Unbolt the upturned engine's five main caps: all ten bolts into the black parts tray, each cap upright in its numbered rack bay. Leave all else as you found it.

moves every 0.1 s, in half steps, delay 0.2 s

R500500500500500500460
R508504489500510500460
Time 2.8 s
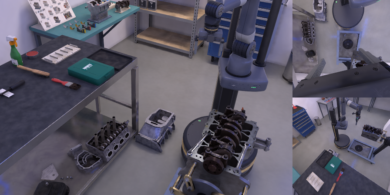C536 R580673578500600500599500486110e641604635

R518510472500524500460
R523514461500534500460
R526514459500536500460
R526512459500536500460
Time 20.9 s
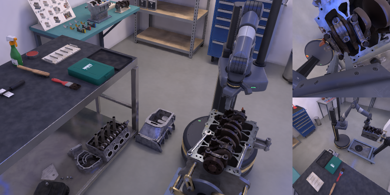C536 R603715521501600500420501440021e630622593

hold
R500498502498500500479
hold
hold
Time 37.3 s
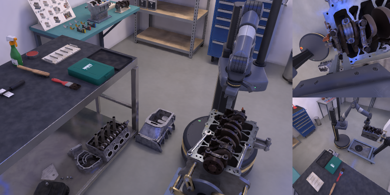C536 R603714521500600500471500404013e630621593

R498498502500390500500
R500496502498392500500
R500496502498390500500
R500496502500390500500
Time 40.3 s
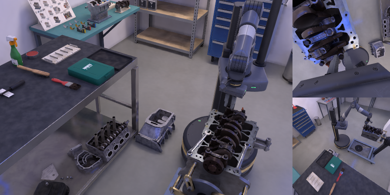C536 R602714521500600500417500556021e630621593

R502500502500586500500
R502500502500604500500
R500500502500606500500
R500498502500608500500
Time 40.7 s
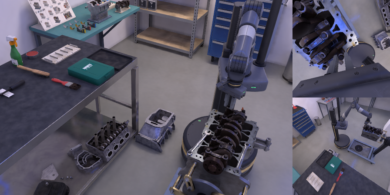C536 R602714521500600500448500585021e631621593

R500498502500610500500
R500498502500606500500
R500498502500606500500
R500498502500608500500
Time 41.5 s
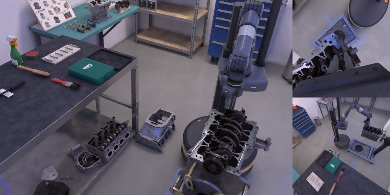C536 R602714521500600500587500549021e631621593

R500498502500606498500
R502500502500608498500
R502500502500608500500
R500500502500606500500
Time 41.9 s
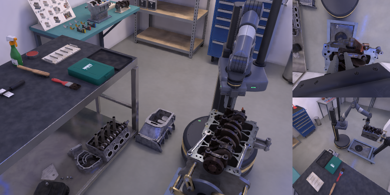C536 R602714521501600500596499471021e630621593

R500498502500608500500
R500498502500608500500
R500498502500606500500
R499498504500608500500
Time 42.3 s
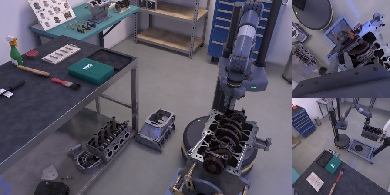C536 R603714521500600500536500407021e630621593

R499498504500608500500
R502498502500608500500
R502498500500608500500
R500498502500608500500
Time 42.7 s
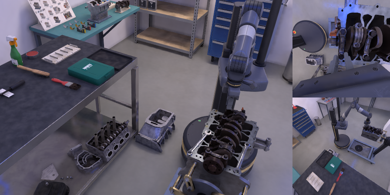C536 R602714522500600500468500405021e630621594

R500498502500600500500
R500498502500564500500
hold
hold
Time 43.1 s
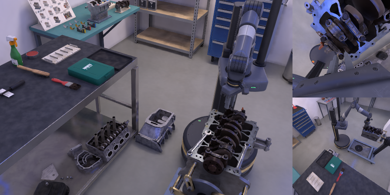C536 R603714521500600500412500453021e631621594

R500500502500500500479
hold
hold
hold
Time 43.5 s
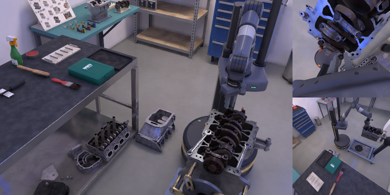C536 R603714521500600500410500457014e631621594

hold
hold
R500500502500454500500
R500500502500410500500
R500500502500394500500
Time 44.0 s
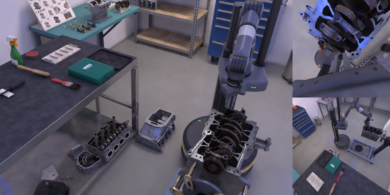C536 R603714521500600500416500445013e631621594

R500500502500392500500
R500500502500392500500
R500500502500392500500
R500498502500392500500
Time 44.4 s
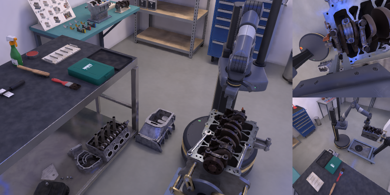C536 R603714521500600500472500404013e631621594

R500498502500392500500
R500498502500394500500
R500498502500394500500
R500498502500392500500
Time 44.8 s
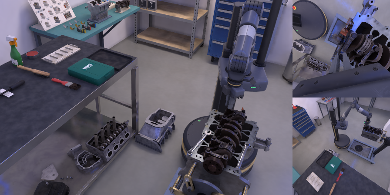C536 R603714521500600500558500418013e631621594

R500498502500392500500
R500496502500394500500
R500496502500392500500
R500496502500392498500
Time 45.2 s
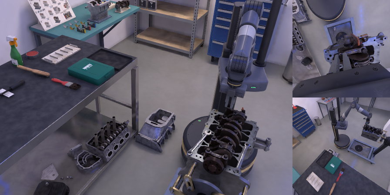C536 R603714521500600500597500475013e631621594

R500496502500390498500
R498496502500394500500
R498496502498392500500
R498496502498392500500
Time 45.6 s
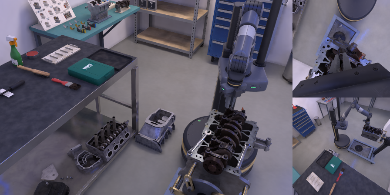C536 R603714521500600500585499553013e631621593

R498496500500394500500
R498494500500392500500
R498494500498392500500
R498494500498394500500
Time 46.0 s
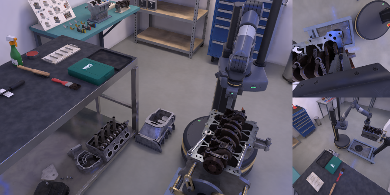C536 R603714521501600501510499599013e631621593

R498494500498390500500
R498494500498392500500
R498494500498400500500
R498494500498438500500
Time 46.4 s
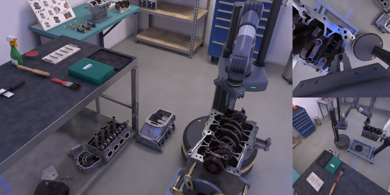C536 R603714521500600501444500583013e631621593

R498494500498476500500
hold
hold
R498496500498502500515
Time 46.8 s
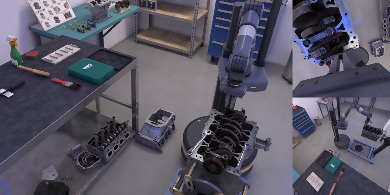C536 R603714521500600501417500555013e631621593

R498500500498502500508
hold
R502500502500508500500
R502498502500546500500
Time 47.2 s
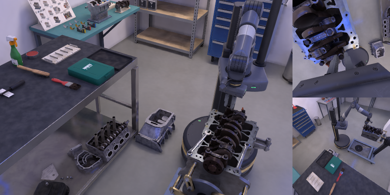C536 R602714521501600500417500556021e630621593

R502498502500586500500
R499498504500604500500
R499498504500608500500
R500500502500610500500
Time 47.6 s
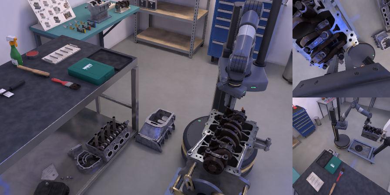C536 R603714521501600500447500585021e631621594

R500500500502606500500
R500498502502606500500
R500498502500608500500
R500498502500608500500
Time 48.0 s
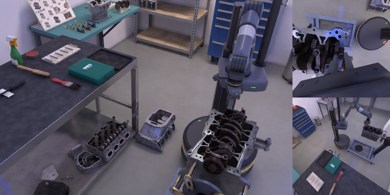C536 R603714521500600500535500594021e631621594

R500498502500608500500
R500498502500606500500
R500500502500608500500
R500500502500608500500
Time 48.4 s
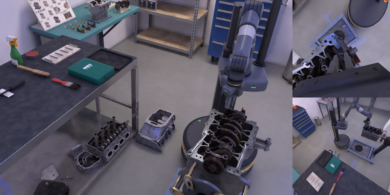C536 R603714521500600500587500549021e631621594

R500498502500608500500
R502498502500606500500
R502498502500606500500
R500498502500608500500
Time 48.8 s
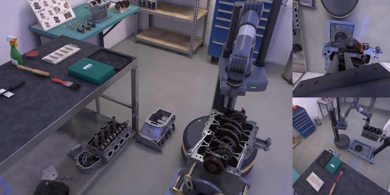C536 R603714521500600500596500472021e631621594

R500498502500608500500
R500500502500608500500
R502500502500610500500
R502498502500608500500
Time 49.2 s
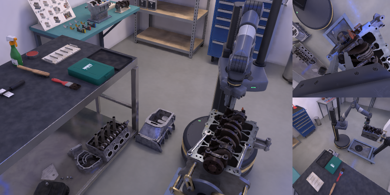C536 R603714521500600500546500411021e631621594

R500498500500608500500
R500498500500608500500
R500500502500608500500
R500498502500608500500
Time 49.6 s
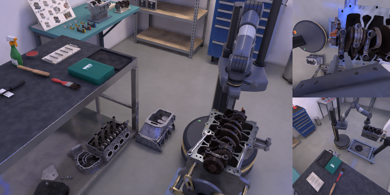C536 R603714521500600500467500405021e631621593

R500498502500600500500
R500498502500562500500
R500498502500524500500
hold
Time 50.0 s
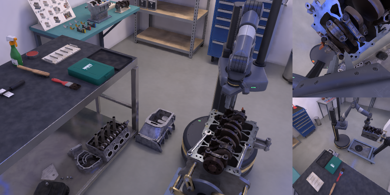C536 R603714521501600500412501452021e631621593

R500498502498500502479
hold
R500500502500500500500
hold
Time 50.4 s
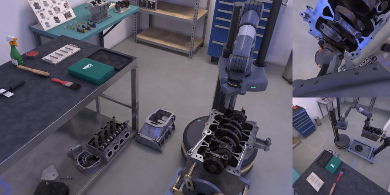C536 R603713521500600500410500457014e631621594

hold
hold
R500498502500454500500
R500498502500410500500
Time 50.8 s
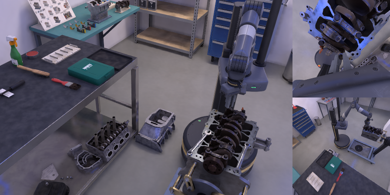C536 R603713521500600500412500453013e631621594

R500498502500394500500
R500498502500392500500
R498498502500392500500
R498498502500394500500
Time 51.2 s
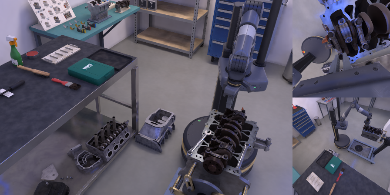C536 R603713521500600500462500407013e631621594

R498498500500390500500
R498498500500392500500
R498498500500394500500
R498496500500392500500
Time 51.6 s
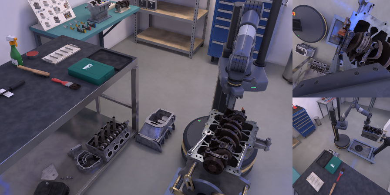C536 R603713521500600500540500408013e631621594

R498496500498392500500
R498496500498392500500
R498496500498392500500
R498496500498390500500
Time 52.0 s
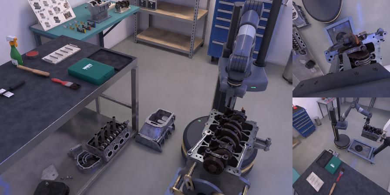C536 R603713521500600500594500465013e631621594

R498496500498390500500
R500494500500392500500
R500494500500394500500
R500494500498392500500
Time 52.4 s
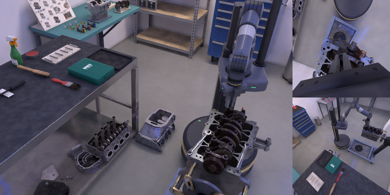C536 R603713522500600501590499544013e631621594

R500494500498392500500
R500494500498394500500
R500494500498392500500
R500492500498392500500
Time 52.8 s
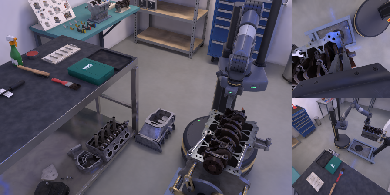C536 R603713521500600500530500595013e631621594

R500492502500392500500
R500492502500392500500
R500492502498394498500
R500492502500400498500
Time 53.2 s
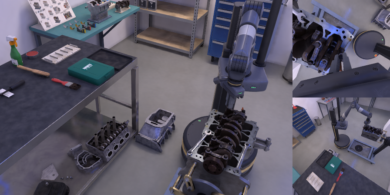C536 R603713521500600500453500588013e631621594

R500492502500436500500
hold
R500492502498496500500
hold
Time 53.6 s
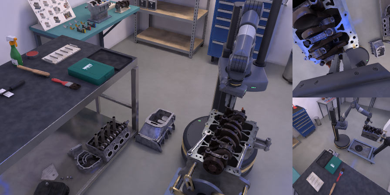C536 R603713521500600500417500556013e631621594

R500492502500500500500
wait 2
R500496502500500500514
R500500502500500500508
hold
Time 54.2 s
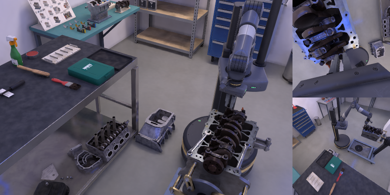C536 R603713521500600500417500556013e631621594

R502504502500508500500
R502502502500546500500
R502500502500584500500
R499500504500602500500
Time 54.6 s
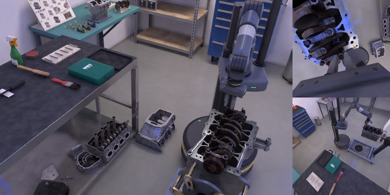C536 R603713521500600500421500561021e631621594

R499498504500606500500
R500498502500608500500
R500500502500610500500
R500500502500606500500
